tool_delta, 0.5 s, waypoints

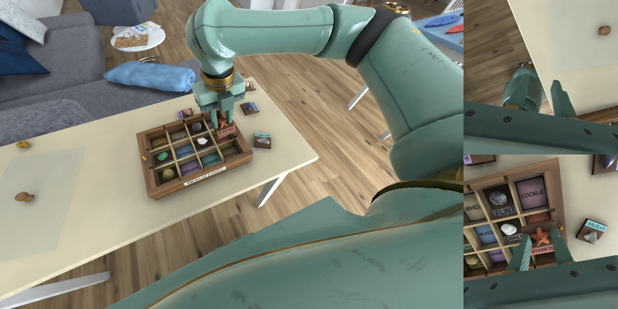R -27 330 303, 1 100 1, 90 -1 43, 33. L -465 251 -55, 1 100 0, 16 0 99, 36. Base. Camera 1228, 0 86 50, 100 0 0

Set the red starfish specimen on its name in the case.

R503496533509508502490 L500500500 B500500500
